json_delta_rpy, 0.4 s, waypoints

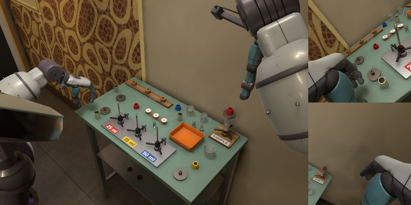R 678 -143 544, 0 0 -100, 100 0 0, 119, tips 21 -13 152, 30 130 154, 6 130 155. L 538 650 86, -1 0 -100, -100 -1 1, 38, tips 21 -29 153, 34 -87 155, 9 -87 154. Base. Camera 120 -386 934, 50 59 -63, 75 -66 -2

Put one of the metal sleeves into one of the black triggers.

{"right": {"thumb": {"thumb_x": 0.0, "thumb_y": 0.1, "thumb_z": 0.0}}, "left": {"position": {"x": 6.5, "y": -14.1, "z": 9.0}, "rotation": {"roll": -0.2, "pitch": -0.1, "yaw": -9.6}, "thumb": {"thumb_x": 0.1, "thumb_y": 0.1, "thumb_z": 0.0}, "index": {"index_x": -0.1, "index_y": 0.0, "index_z": -0.3}, "middle": {"middle_x": -0.5, "middle_y": 0.5, "middle_z": -0.2}}}
